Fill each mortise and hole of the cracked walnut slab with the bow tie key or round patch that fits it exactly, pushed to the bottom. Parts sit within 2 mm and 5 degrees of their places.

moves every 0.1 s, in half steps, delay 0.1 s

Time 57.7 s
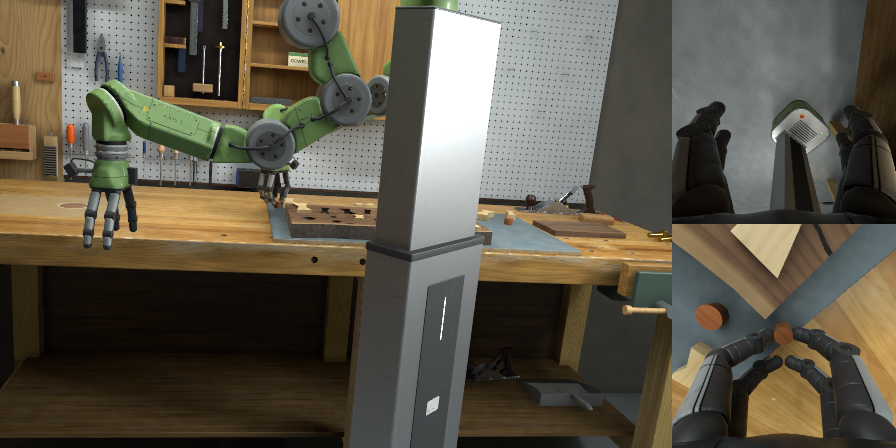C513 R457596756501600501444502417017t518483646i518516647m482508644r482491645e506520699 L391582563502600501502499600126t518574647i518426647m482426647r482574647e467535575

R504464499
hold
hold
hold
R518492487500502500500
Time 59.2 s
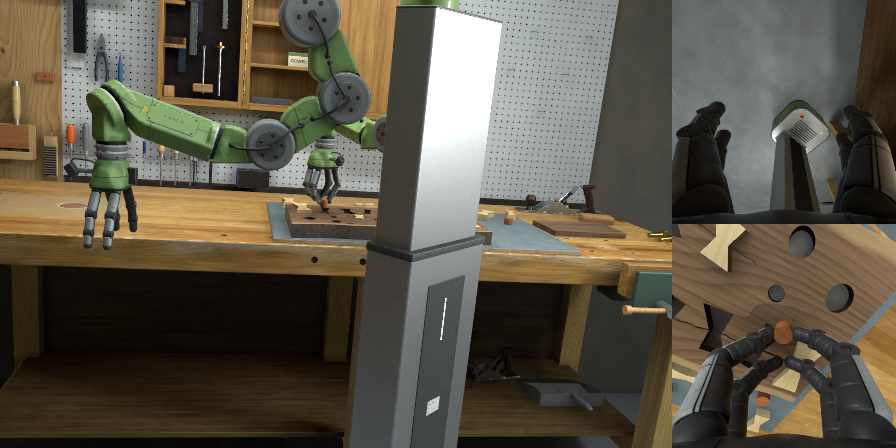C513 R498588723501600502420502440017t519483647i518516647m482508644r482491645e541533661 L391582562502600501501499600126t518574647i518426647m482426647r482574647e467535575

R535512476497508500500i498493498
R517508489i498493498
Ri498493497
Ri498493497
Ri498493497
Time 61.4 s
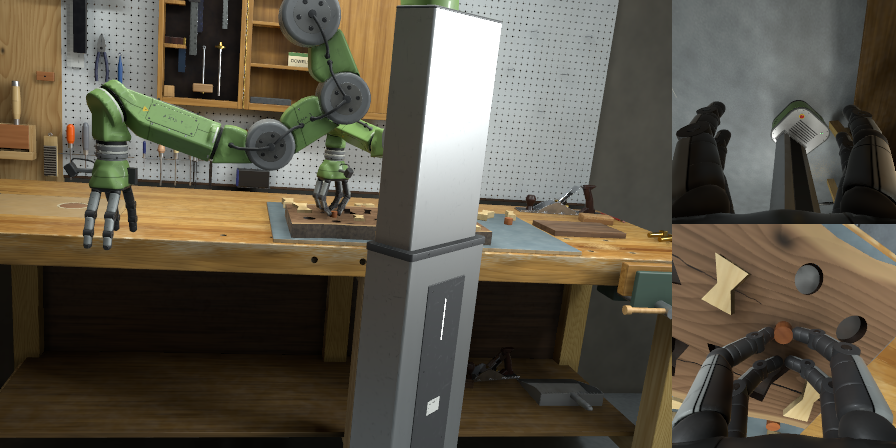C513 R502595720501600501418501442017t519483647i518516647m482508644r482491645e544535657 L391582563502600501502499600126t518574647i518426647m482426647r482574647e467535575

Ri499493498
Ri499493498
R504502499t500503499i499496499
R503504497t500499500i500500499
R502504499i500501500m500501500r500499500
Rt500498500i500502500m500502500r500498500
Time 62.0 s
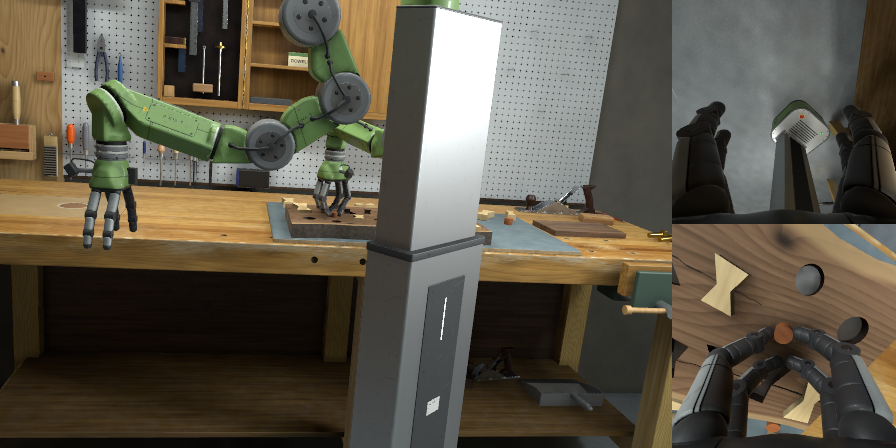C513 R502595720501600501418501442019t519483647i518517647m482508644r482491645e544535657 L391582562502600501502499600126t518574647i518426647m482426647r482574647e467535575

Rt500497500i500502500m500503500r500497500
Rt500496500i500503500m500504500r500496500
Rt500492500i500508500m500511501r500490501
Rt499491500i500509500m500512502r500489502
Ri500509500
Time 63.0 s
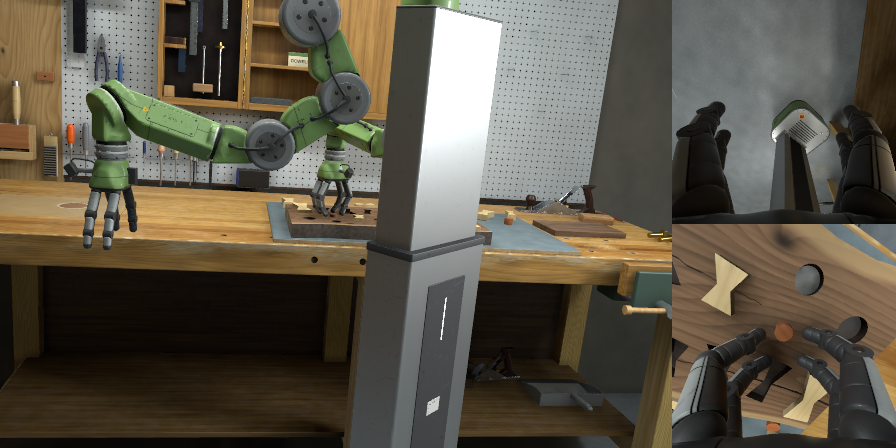C513 R502594720501600501418501443036t518474647i518526646m482522646r482478646e544534657 L391583562502600501502499600126t518574647i518426647m482426647r482574647e467535575

R502470506500502500500i500496499m500497499r500503499
R505476515500504500500t500499500i500502500m500503500r500496500
R507482536500510500500t500496501i500506501m500509501r500491501
R511486562500516500500t500495501i500507501m500510501r500490501
R513490589500524500500m500507501r500493501
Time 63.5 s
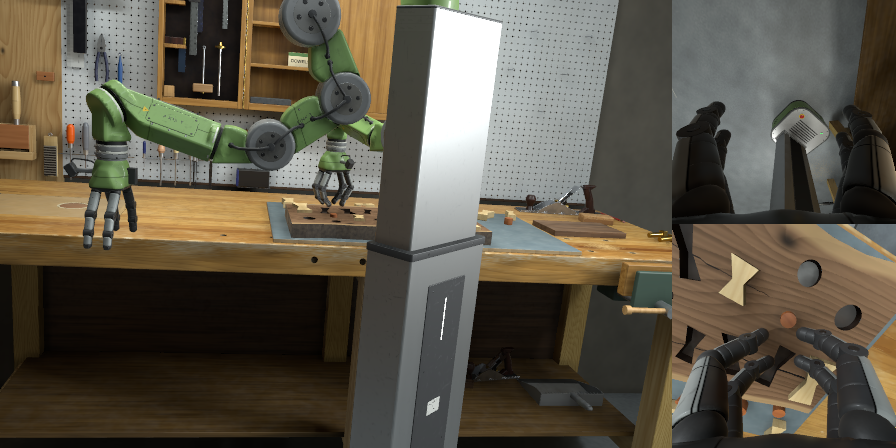C513 R503588723501600501416501446031t518475646i518523646m482521646r482479646e543532660 L391583562502600501502499600126t518574647i518426647m482426647r482574647e467535575

R518494613500530500500
R520496625502534499500
R520496628502536499500e472482603
R520496628503536500500e478480606 Le500504500
R519496626503534500500
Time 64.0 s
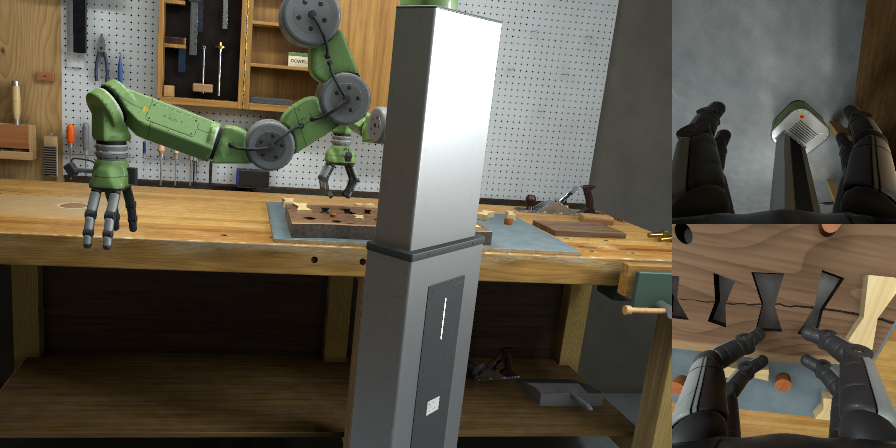C513 R508587756502600499403501474039t518472647i518527646m482528646r482472647e534527690 L391583563502600501501499600126t518574647i518426647m482426647r482574647e467536575

R519496618503532500500
R518496601506528500500
R514498578506522500500
R507498552504516499500
R505498527
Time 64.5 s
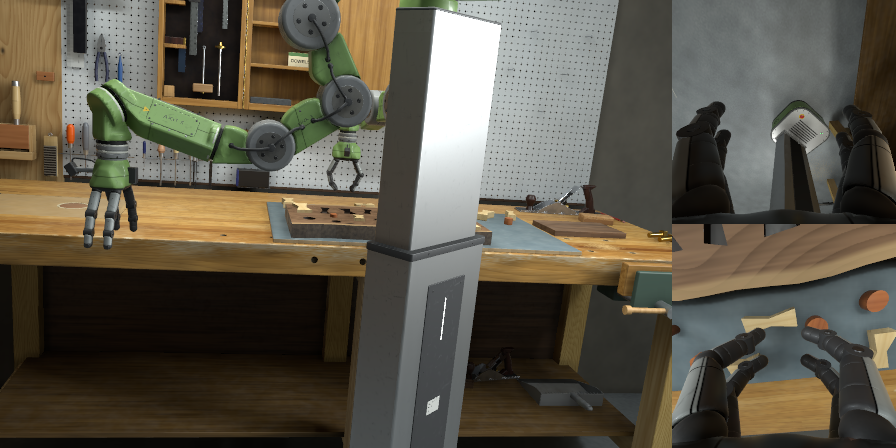C513 R512587783501600499400501500039t518472647i518527646m482528646r482472647e531516713 L391582563502600501501499600126t518574647i518426647m482426647r482574647e467536575

R502498509503502500500
hold
hold
hold
hold
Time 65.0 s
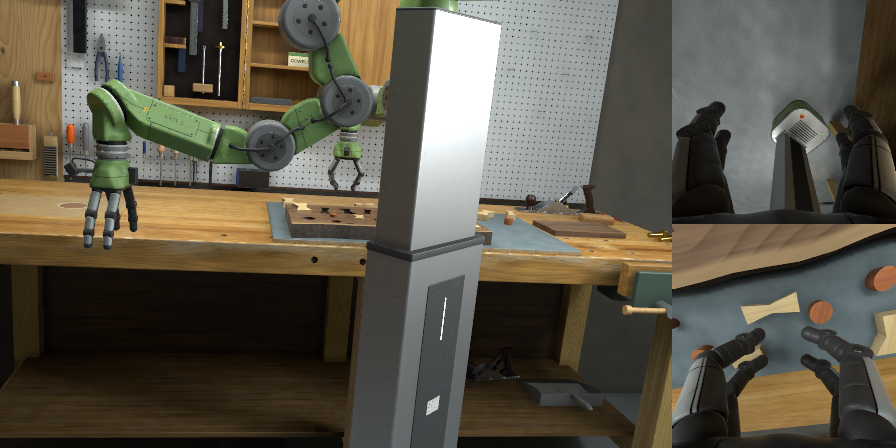C513 R512587786502600500400502502039t518472647i518527646m482528646r482472647e531515714 L391582563502600501501499600126t518574647i518426647m482426647r482574647e467536575

hold
R499500498
hold
hold
hold
B503500505
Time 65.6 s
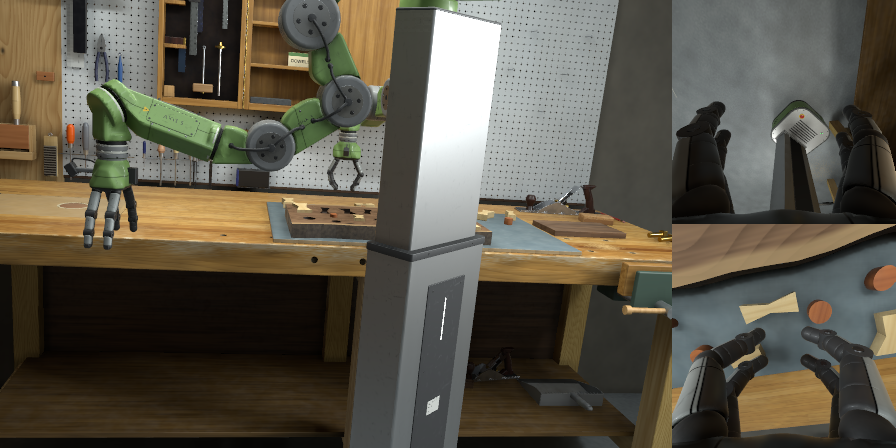C513 R512587786502600500400502502039t518472647i518527646m482528646r482472647e531515714 L391582563502600501502499600126t518574647i518426647m482426647r482574647e467536575

B513500519
B525500536
B533501548
B535501550
B529501541
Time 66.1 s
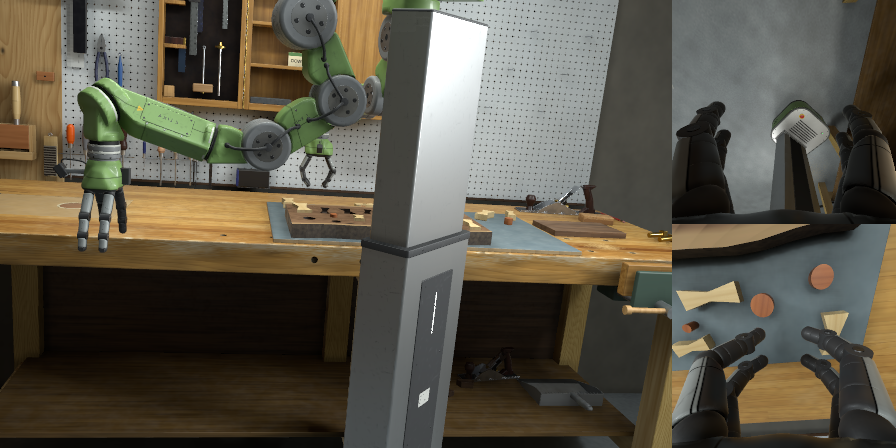C513 R477587790501600500401501489039t518472647i518527646m482528646r482472647e506515721 L388582553502600501488499599126t518574647i518426647m482426647r482574647e461536575

B517501524
hold
hold
hold
hold
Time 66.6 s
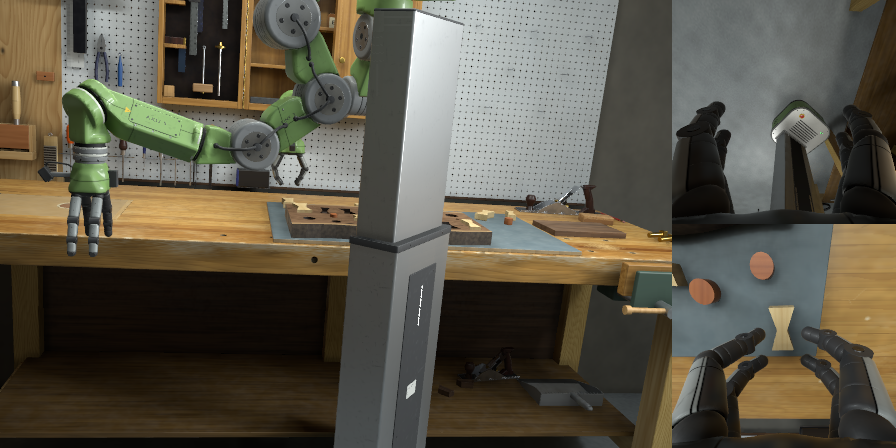C513 R467586790501600501401501485040t518472647i518527646m482528646r482472647e498516722 L388582548501600502484499599126t518574647i518426647m482426647r482574647e460536575

hold
hold
hold
hold
hold
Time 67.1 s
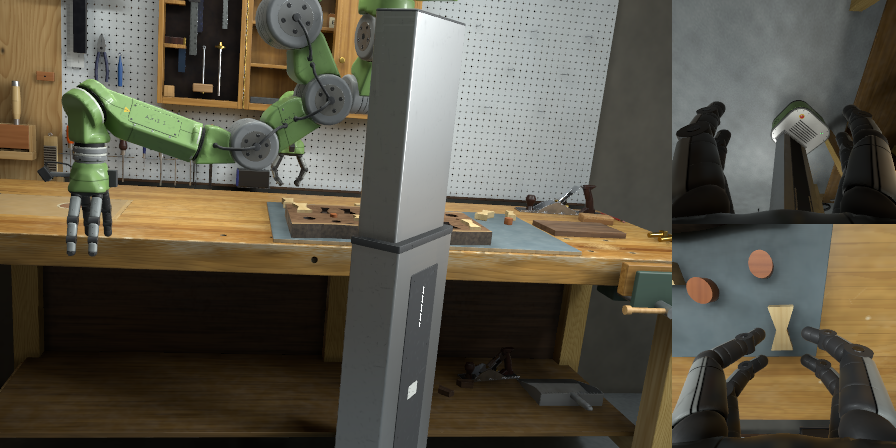C513 R465587791502600500401502484040t518472647i518527646m482528646r482472647e498515723 L385583550502600501484500599126t518574647i518426647m482426647r482574647e459536575

hold
R504512499e495488507 Le497490500
R501532502e495494510 L498500501e497488500
R501544504
R504550502
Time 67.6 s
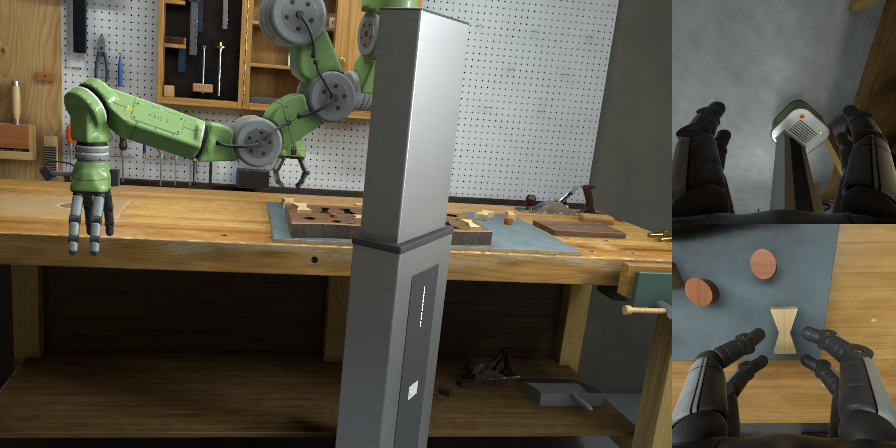C513 R467591790502600500401502485040t518472647i518527646m482528646r482472647e497514724 L387582549502600501484499599126t518574647i518426647m482426647r482574647e459534575

R504542502
R504536499t500503500i500498500m500498500r500503500
R503526497t500504499i500496499m500495499r500505499
R503516497t500502500i500499500m500498500r500502500
R502510496t500505500i500494500m500494500r500505500 L500500497
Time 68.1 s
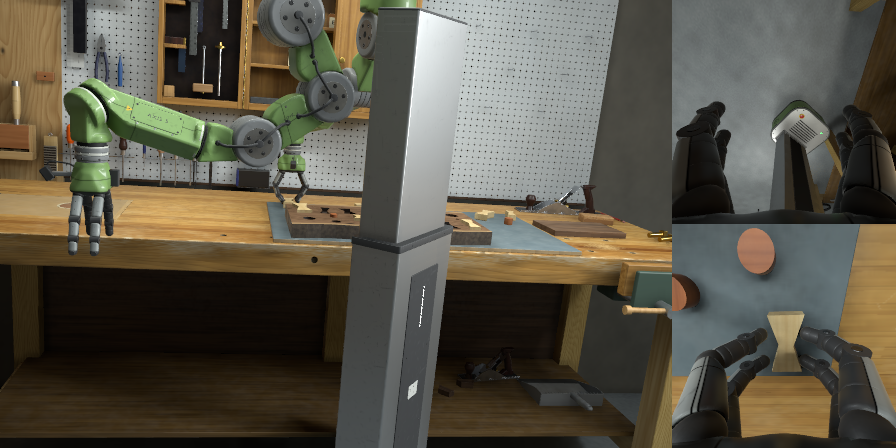C513 R467602791502600500401502484034t518475646i518525646m482525646r482475646e497517726 L386582549502600501484499599126t518574647i518426647m482426647r482574647e459534575

R500506497i500491501m500491501
Rt500505500i500496500m500496500r500505500
Rt500502500i500499500m500495500r500505500
Rt500503499i500496499m500496499r500504499
Rt500506498i500490497m500490497r500508497
R502494499t500509497i500485495m500486495r500513495
R502488499
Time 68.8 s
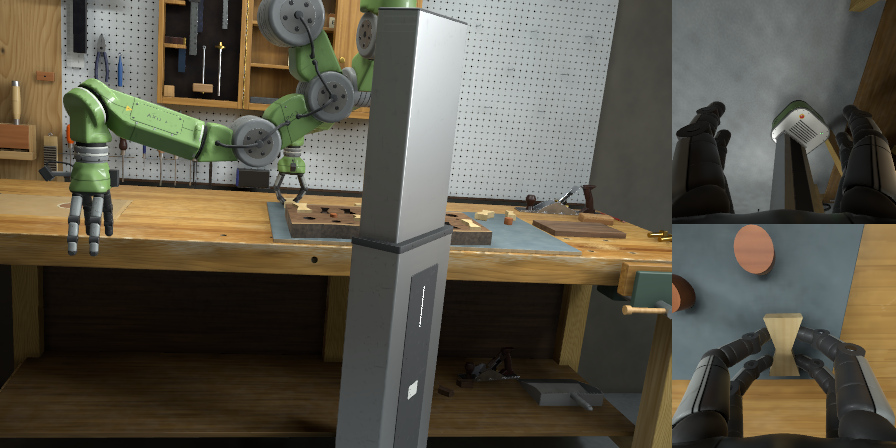C513 R467603791502600500401502484025t518479646i518520647m482519647r482479646e497517726 L386582549502600501484499599126t518574647i518426647m482426647r482574647e459534575

R503468497
R502450496
R502442496
R500444497
R500464497
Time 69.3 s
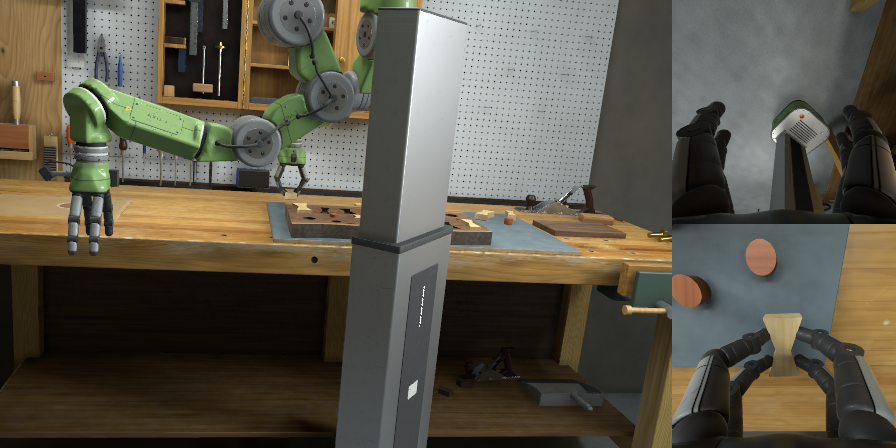C513 R467592791501600501401502484024t518479646i518519646m482519647r482480646e498515723 L386582549502600501484499599126t518574647i518426647m482426647r482574647e459534575

hold
R502498499
hold
hold
hold
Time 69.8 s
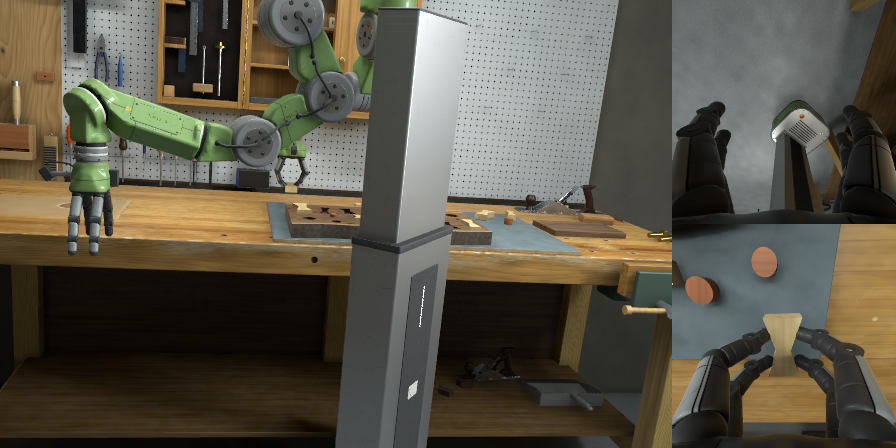C513 R467590791502600500401502485024t518479646i518519646m482519647r482480646e498514723 L386582550502600501484499599126t518574647i518426647m482426647r482574647e459534575

hold
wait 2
R517490483
R533484464500498500500
R553488445500496500500
R569490430500496500500e547544426
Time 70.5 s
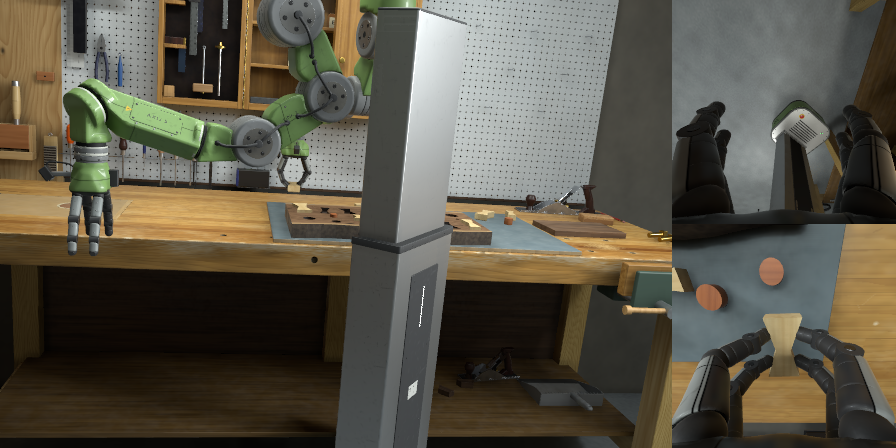C513 R470588788502600500401502484024t518479646i518519646m482519646r482480646e501517719 L386582550502600501484499599126t518574647i518426647m482426647r482574647e459534575

R580496418500496500500e553548415
R585500412497494500500
R588502409497494500500
R589504408499494498500
R588504409497494497500
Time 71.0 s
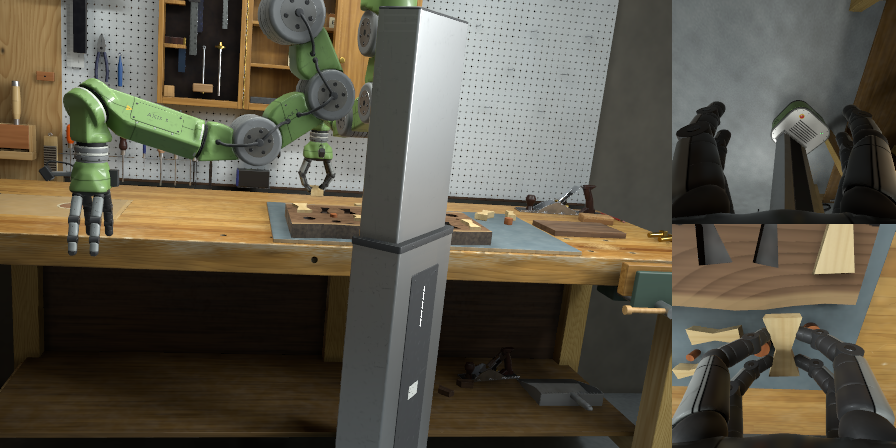C513 R491587766501600502402501479024t518480646i518519646m482519646r482480646e515528694 L386582549502600501484499599126t518574647i518426647m482426647r482574647e459534575

R586504410496494498500
R579506420497496500500
R566508433497496500500e521516429 Le500498500
R548510454
R531510471499498498500e504504483 Le499508498
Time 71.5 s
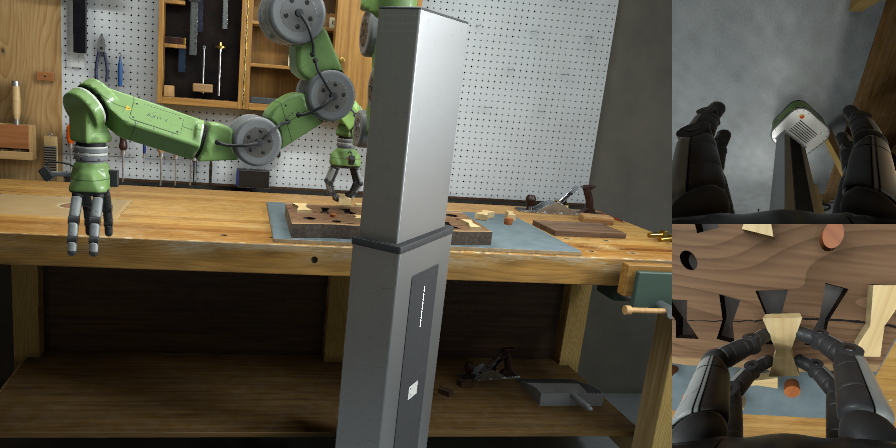C513 R512588744501600501403501475024t518479646i518519646m482519646r482480646e525532669 L386582549502600501484499599126t518574647i518426647m482426647r482574647e459534575

R515506487
hold
hold
hold
hold
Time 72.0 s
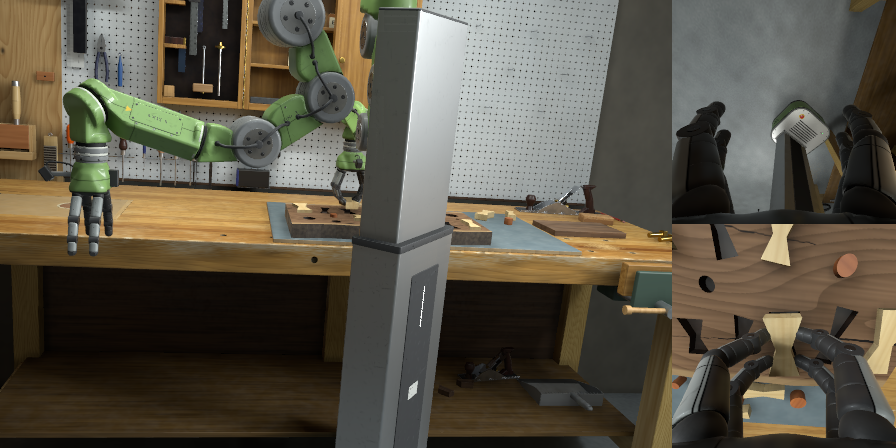C513 R515590740502600501403502474024t518479646i518519646m482519646r482480646e526532665 L386582549502600501484499599126t518574647i518426647m482426647r482574647e459535575

hold
R503502500
hold
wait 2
R498508501
R496516501
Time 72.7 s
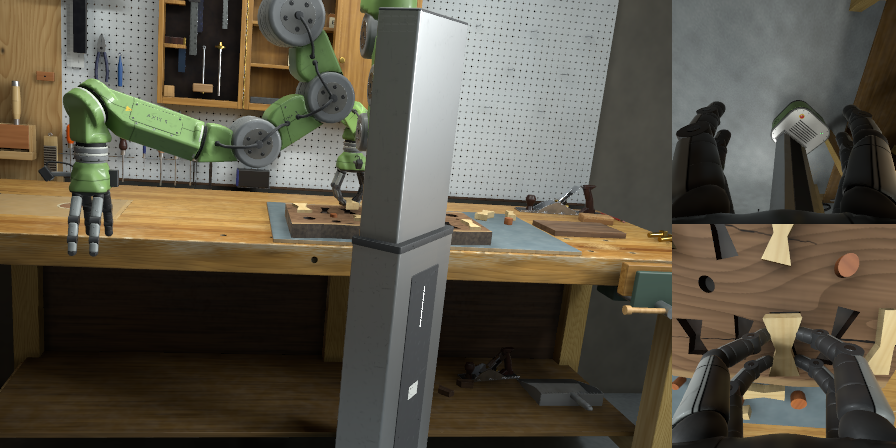C513 R516590740502600501403502474024t518479646i518519646m482519646r482480646e526532665 L386582549502600501484499599126t518574647i518426647m482426647r482574647e459535575

hold
hold
R502500499
hold
hold
R502498499500502500500
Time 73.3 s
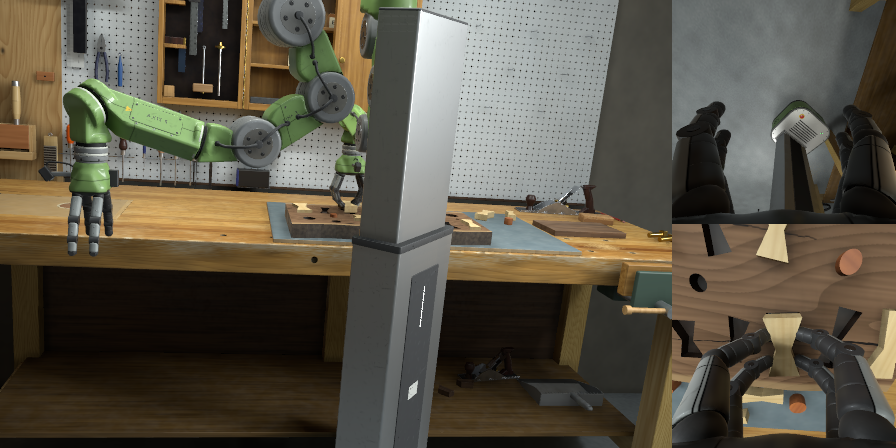C513 R515592740502600501403502474024t518479646i518519646m482519646r482480646e525533666 L386582549502600501484499599126t518574647i518426647m482426647r482574647e459535575

hold
R501506502
R501512502
R502512499
R502508499
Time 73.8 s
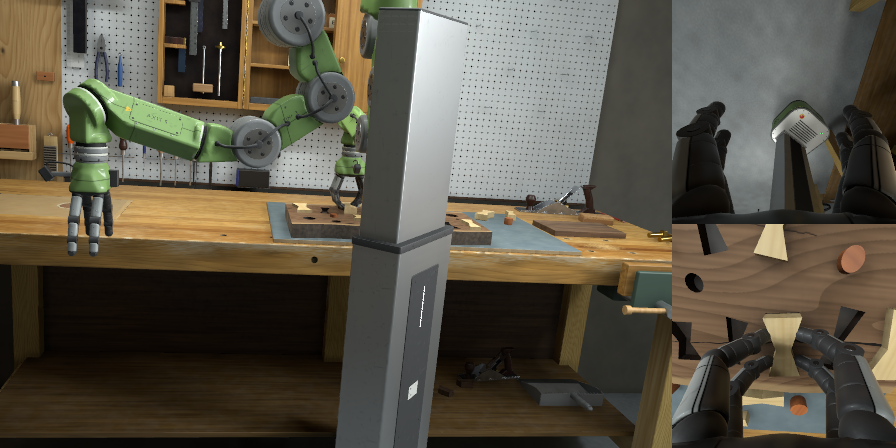C513 R515594740502600500403502475024t518479646i518519646m482519646r482480646e525534666 L386582549502600501484499599126t518574647i518426647m482426647r482574647e459535575

R502506499
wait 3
Rt500505498i500494498m500494498r500506498
R502502499t500501500i500499500m500499500r500501500
Rt500499500i500501500m500501500r500499500
Rt500498500i500502500m500502500r500499500
Rt500498500i500502500m500502500r500498500
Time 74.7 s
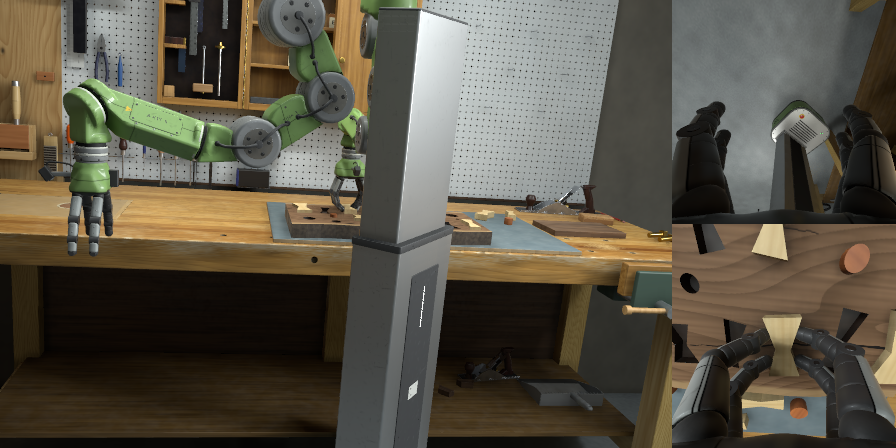C513 R515595740502600501403502475026t518478647i518520647m482520647r482478647e525534666 L386582549502600501484499599126t518574647i518426647m482426647r482574647e459535575

Rt500498500i500503500m500503500r500498500
Rt500495500i500507500m500508500r500494500
Rt500496500i500508500m500509500r500495500
Ri500508500m500509500
Ri500506500
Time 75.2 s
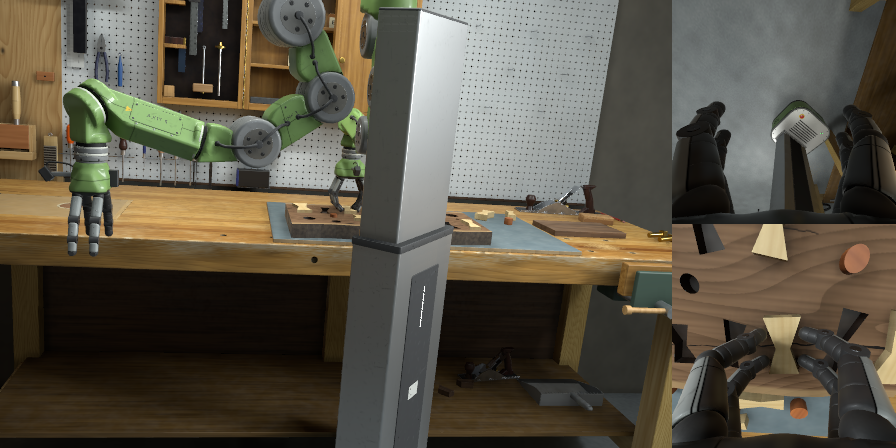C513 R515595740502600501403502475039t518472647i518527646m482527646r482473646e525534666 L386582549502600501484499599126t518574647i518426647m482426647r482574647e459535575

R501494502
R501486502
R502476499t501500500i500498500m500498500
R502472499t501503500i500498500r500503500
R501472504500504500500t500504500i500496500m500496500r500504500
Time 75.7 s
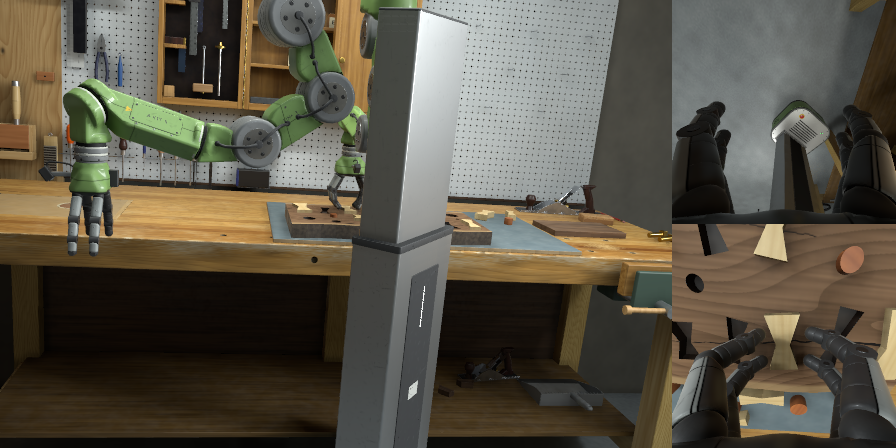C513 R515592740502600501403502475042t518472647i518531646m482530646r482472647e525533666 L386582549502600501484499599126t518574647i518426647m482426647r482574647e459535575

R503478510500512500500t500503500i500496500m500496500
R503484519500526500500i500496500m500496500
R503488529500538500500t500501500i500499500m500499500r500501500
R505492540500548500500t500505499i500495499m500495499r500507499
R506496547500558500500t500499500i500498500m500498500r500500501
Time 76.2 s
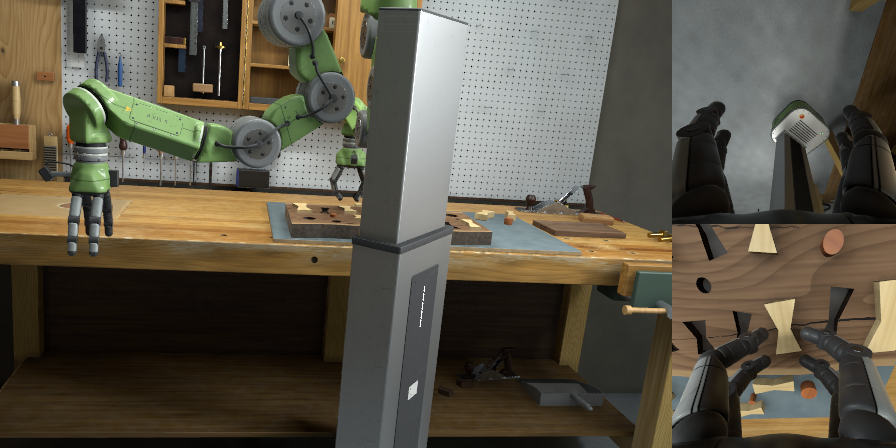C513 R515587744502600500400502493034t518476647i518526646m482526646r482476646e525531670 L386582549502600501484499599126t518574647i518426647m482426647r482574647e459535575

R506496550500562500500t500498500r500499500
R504498551500564500500i500500501
R503498550501564502500
R505498549503562500500
R506498547502562499500
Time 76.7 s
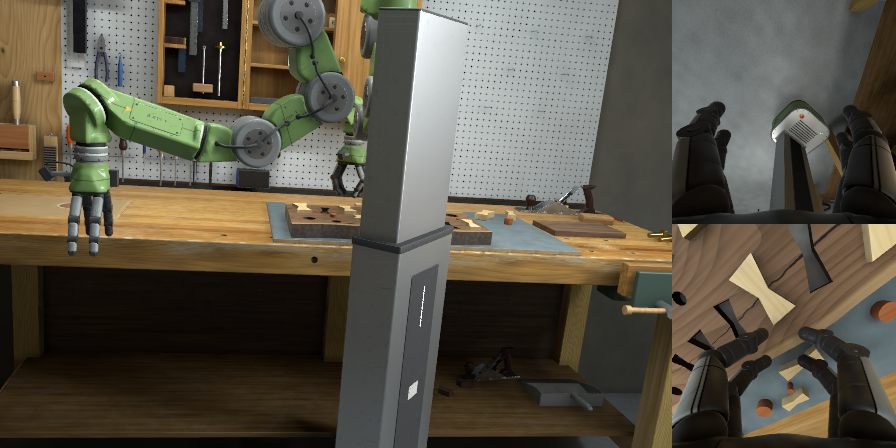C513 R515587759501600498416502554033t518476647i518524647m482524646r482476646e523526686 L386582549502600501484499599126t518574647i518426647m482426647r482574647e459535575

R506500547501562502500
R505504549501564502500
R503506547502562499500
R504512541502554499500
R506516534503546500500
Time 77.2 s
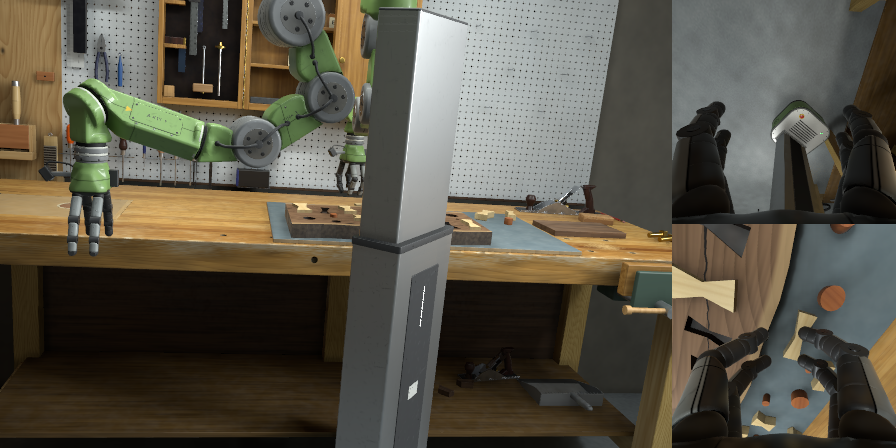C513 R515588772501600497460503592033t518476647i518524647m482524646r482476646e523523699 L386582549502600501484499599126t518574647i518426647m482426647r482574647e459535575

R504516523503532500500
R503514513503520500500
R501508504
hold
R502498499500500500500
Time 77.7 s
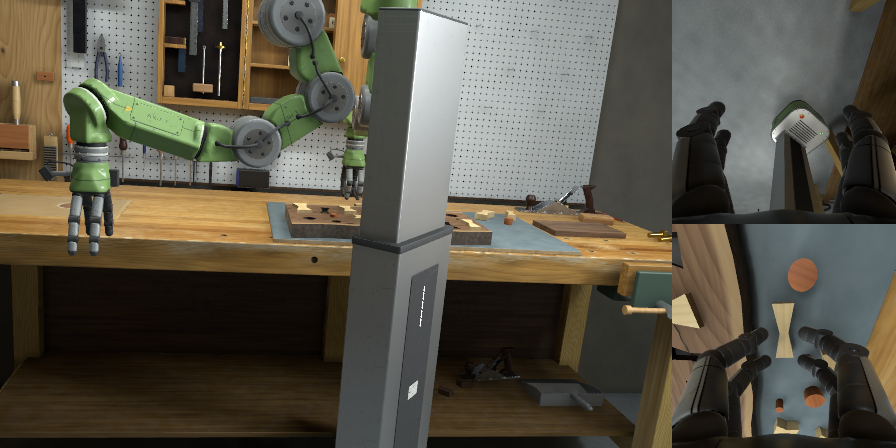C513 R515592778500600498481502598033t518476647i518524647m482524646r482476646e523523703 L386582549502600501484499599126t518574647i518426647m482426647r482574647e459535575

R502498499
hold
R502502499
R502518499
R500534497
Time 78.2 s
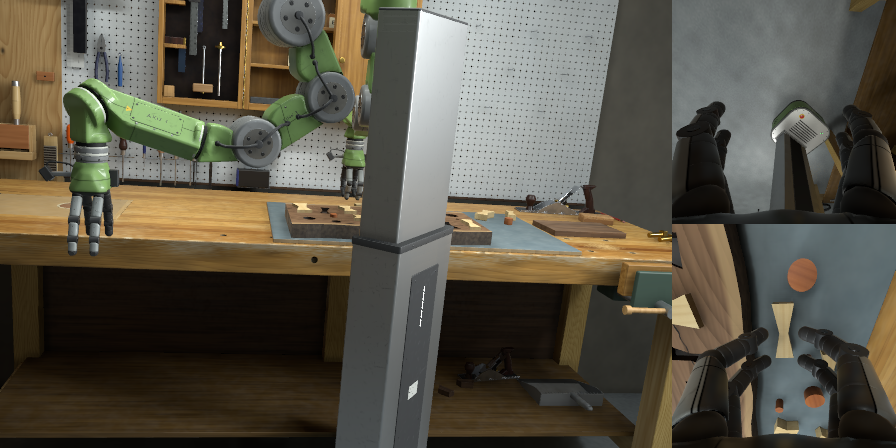C513 R515592778501600498481502598033t518476647i518524647m482524646r482476646e523523703 L386582549502600501484499599126t518574647i518426647m482426647r482574647e459535575

R502540496
R500536497t500503500i500497500m500498500r500502500
R502524499t500502499i500496499r500503499
R502516499t500506498i500491497m500492498r500509498
R502510499t500504500i500496500m500497500r500504500
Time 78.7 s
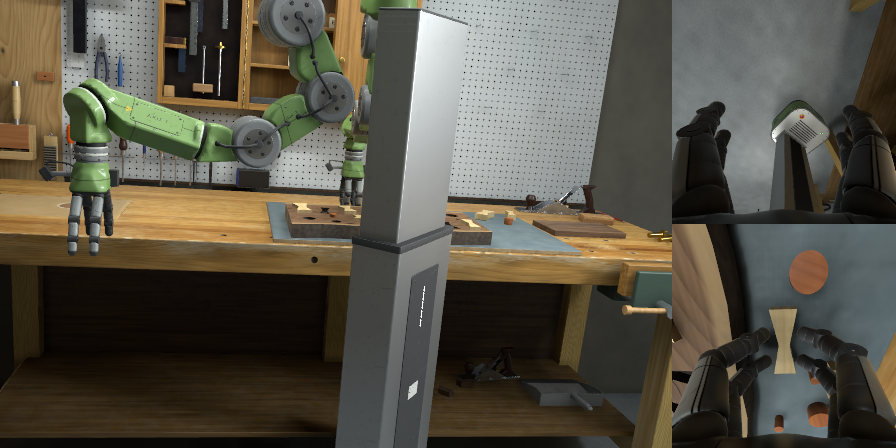C513 R515602778500600498481502598027t518478646i518521646m482522646r482478646e523526704 L386582549502600501484499599126t518574647i518426647m482426647r482574647e459535575

R500506497t500508501i500497501m500493501r500507501
Rt500507501i500498501m500498501r500502501
Rt500504501i500496501m500496501r500504501
R502500499t500501499i500495499m500496499r500503499
R502500499t500504497i500490496m500491496r500509496
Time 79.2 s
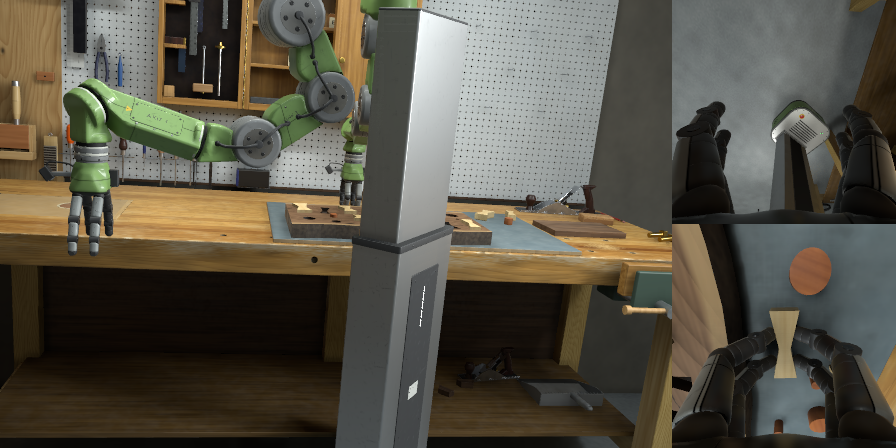C513 R515603777501600498481502598017t518485647i518518647m482518647r482484647e523527704 L386582549502600501484499599126t518574647i518426647m482426647r482574647e459535575

R502496499t500508496i500486494m500486494r500513494
R502488499m500488495
R502470499i500489496
R503452497
R502442499
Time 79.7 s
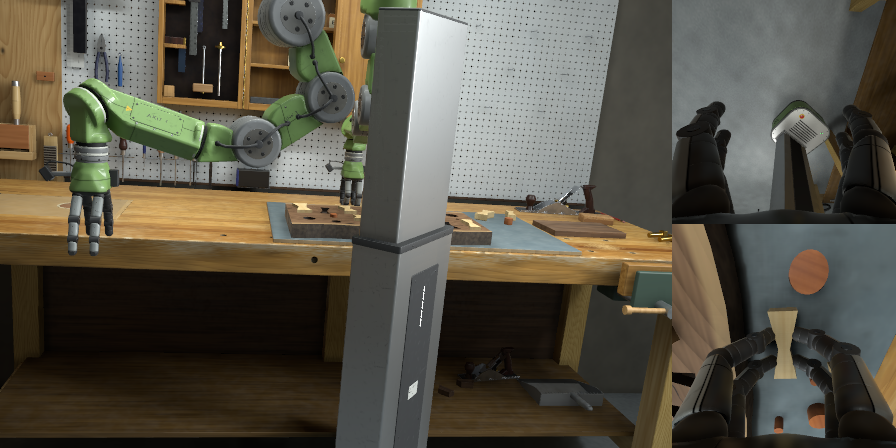C513 R515599778501600498481502598015t518484646i518516646m482516646r482485646e523525703 L386582550502600501484499599126t518574647i518426647m482426647r482574647e459535575

R502444499
R500466500
R500488500
R502498499
hold
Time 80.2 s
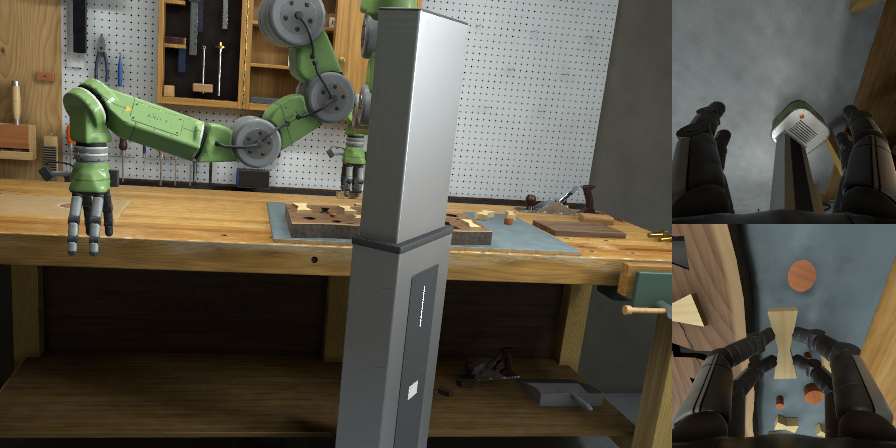C513 R515590778501600498481502598015t518484646i518516646m482516646r482485646e523522703 L386582549502600501484499599126t518574647i518426647m482426647r482574647e459535575

hold
hold
hold
R495492488500490500500
R490486477500478500500
R484486463500466500500
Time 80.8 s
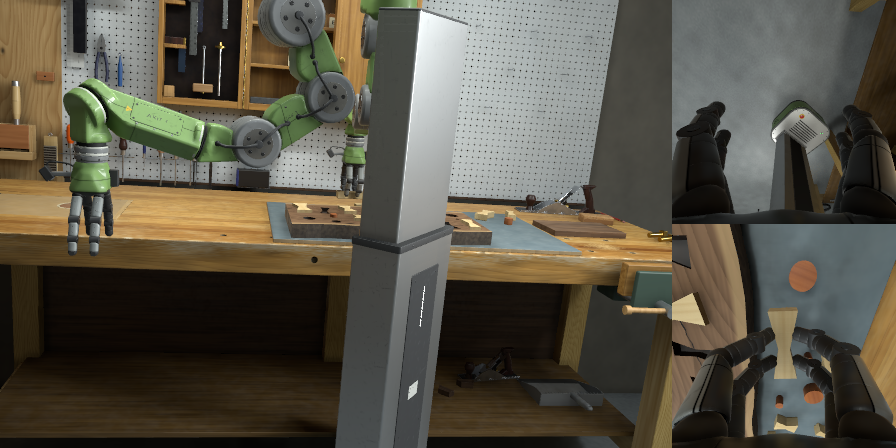C513 R515589777501600498478502598015t518484646i518516646m482516646r482485646e523522702 L386582549502600501484499599126t518574647i518426647m482426647r482574647e459535575

R480490452500456500500
R476494444500448500500
R475494440500444500500
R474496438498442501500
R472500440498442501500
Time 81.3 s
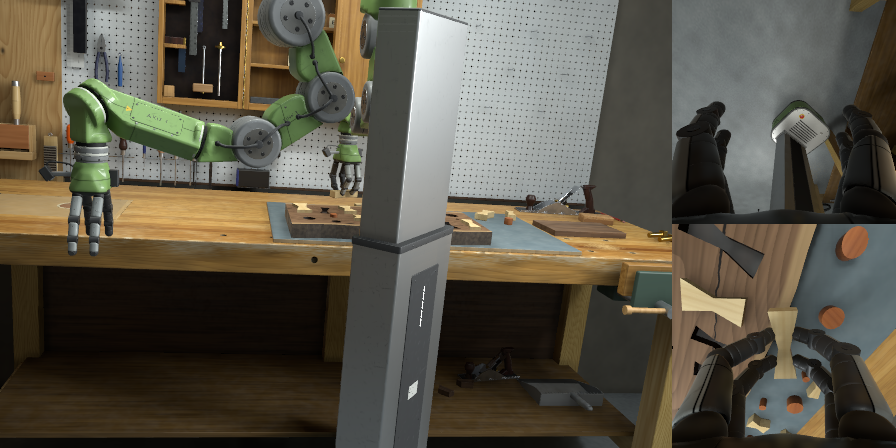C513 R509587764502600500440501580015t518484646i518516646m482516646r482485646e522524689 L386582549502600501484499599126t518574647i518426647m482426647r482574647e459535575

R472502440498442501500
R472502437497442500500
R474502436497442500500
R475504440500444500500
R477508446498450501500
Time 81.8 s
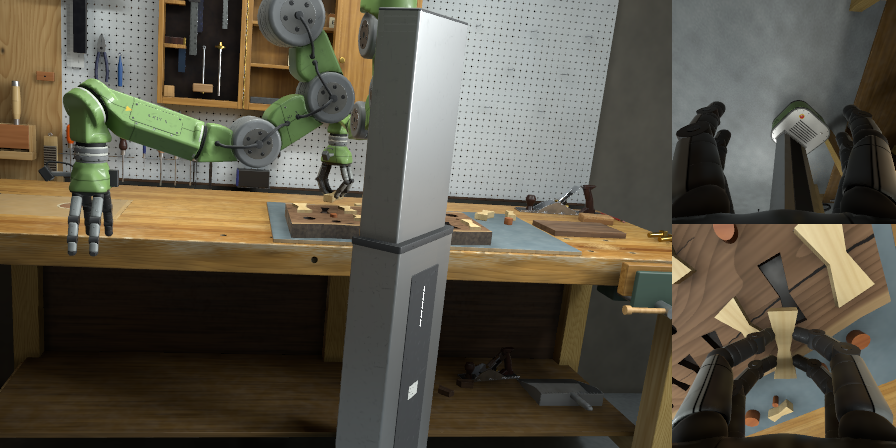C513 R501587745502600500405502531015t518484646i518516646m482516646r482485646e523526672 L386582549502600501484499599126t518574647i518426647m482426647r482574647e459535575

R502500499500500500500
hold
hold
R503498500500500500500
hold
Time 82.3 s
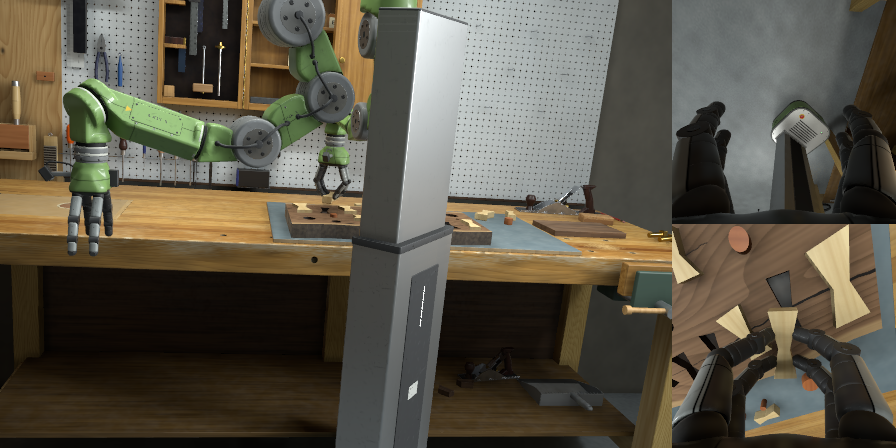C513 R501587745502600500404502528015t518484646i518516646m482516646r482485646e523526673 L386582549502600501484499599126t518574647i518426647m482426647r482574647e459535575

hold
hold
hold
hold
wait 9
R500500506500490500500
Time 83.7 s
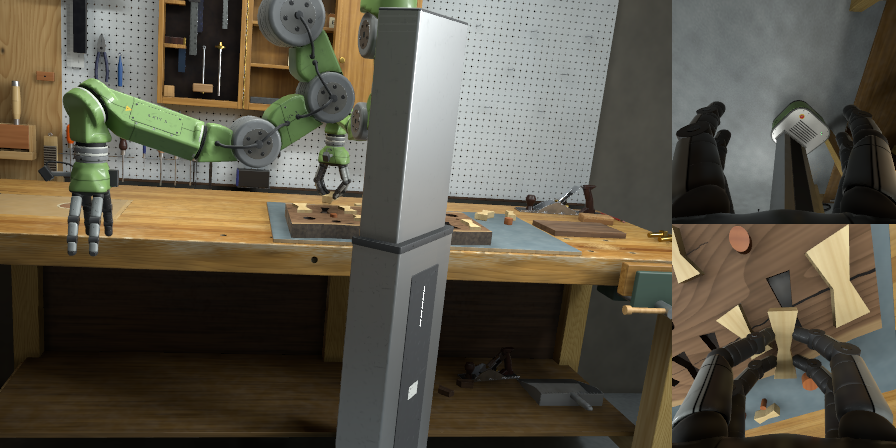C513 R501587745502600500404502528015t518484646i518516646m482516646r482485646e523526673 L386582549502600501484499599126t518574647i518426647m482426647r482574647e459535575

R498500513500480500500
R497500515500476500500
R497500515501476502500
R498502513501476502500
R498502513500478500500
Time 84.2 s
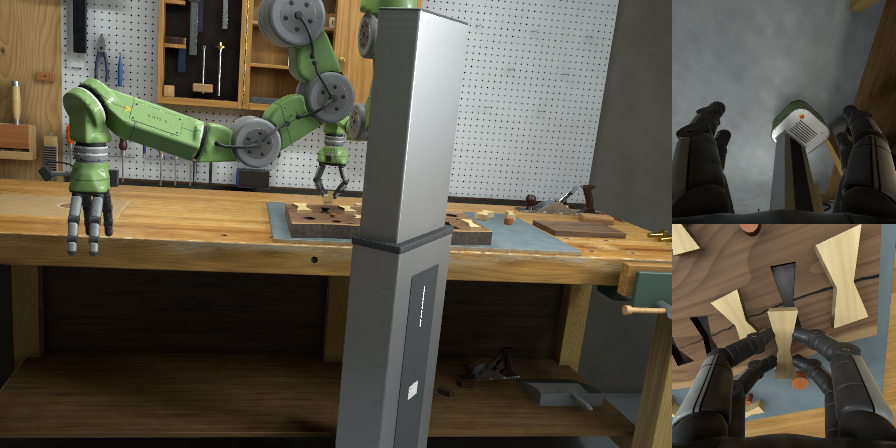C513 R500587748502600501401502511015t518484646i518516646m482516646r482485646e522527676 L386582549502600501484499599126t518574647i518426647m482426647r482574647e459535575

R499500508500488500500
R501500502500496500500
hold
hold
hold
hold
